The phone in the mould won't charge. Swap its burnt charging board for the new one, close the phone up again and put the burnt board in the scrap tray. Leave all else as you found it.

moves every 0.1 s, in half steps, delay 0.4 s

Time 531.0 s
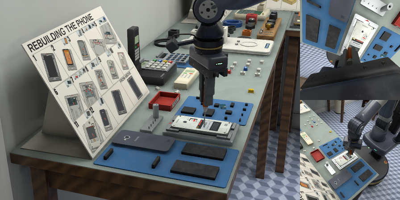C524 R533617503500600500477500597013e604517487

R469498510500604502500
R471498510498604500500
R473500509498604500500
R475500509500604500500
R481500508500604500500
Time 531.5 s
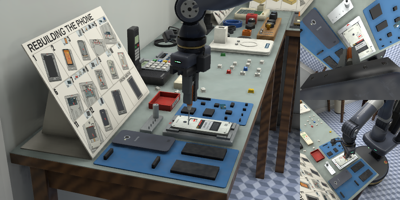C524 R523617506500600500568500573013e597520489

R485500507500604502500
R489500506500604502500
R493500504500604500500
R496502503500604500500
R501502504500604500500
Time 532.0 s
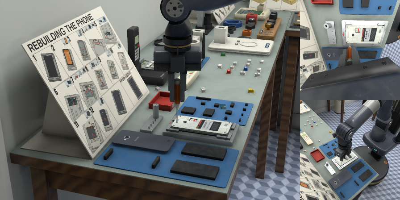C524 R516617508500600500599500484013e591523490

R503502504500604500500
R502502502500596500500
R500500500500560500500
R500498500500522500500
R502498500
